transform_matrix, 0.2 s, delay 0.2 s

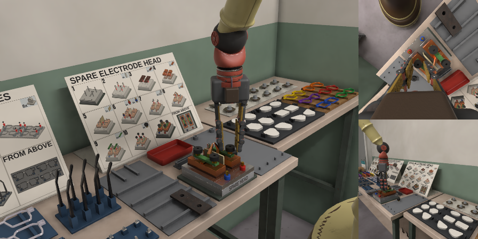R 572 54 926, 0 0 -100, 28 96 -1, 32. Base. Camera -192 401 1342, 89 -25 -38, -29 -96 -5
matrix: -0.959 0.284 -0.003 0.572 0.284 0.959 -0.005 0.054 0.002 -0.006 -1.000 0.926; gripper: 0.032
base: 0.000 0.000 0.000

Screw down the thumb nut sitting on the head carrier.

matrix: -0.963 0.271 0.000 0.572 0.271 0.963 -0.005 0.054 -0.001 -0.005 -1.000 0.926; gripper: 0.015
